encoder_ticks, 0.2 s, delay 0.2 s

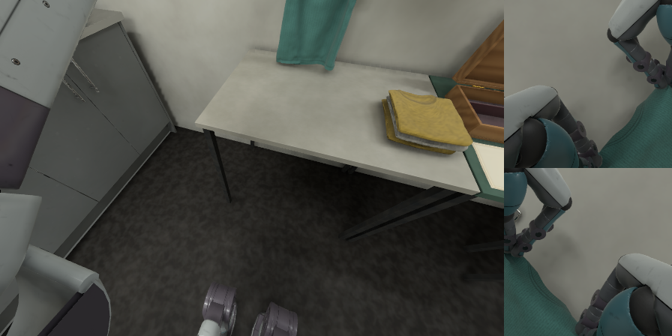R joints 143 14 -80 41 73 -49 7, 1124 -66 431, 47 1 -88, 82 36 44, 0, tips 21 48 153, 30 61 154, 6 60 153. L joints 146 17 -88 42 79 -47 9, 1123 101 432, 46 0 -89, -84 33 -43, 0, tips 21 -51 154, 32 -60 154, 6 -65 155. Torso joints 275. Base. Head 17 57. Camera 246 21 411, 52 16 -84, 29 -96 0
3670,2210,1140,2518,2880,1492,2128,0,21,48,153,30,61,154,6,60,153,3704,2240,1047,2530,2950,1510,2149,0,21,-51,154,32,-60,154,6,-65,155,275,0,0,2048,2241,2695

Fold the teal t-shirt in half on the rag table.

3659,2272,1126,2652,2833,1480,2220,0,26,81,139,28,40,145,7,52,149,3704,2299,1031,2657,2902,1506,2241,0,25,-85,138,28,-41,145,7,-53,148,275,0,0,2048,2241,2695
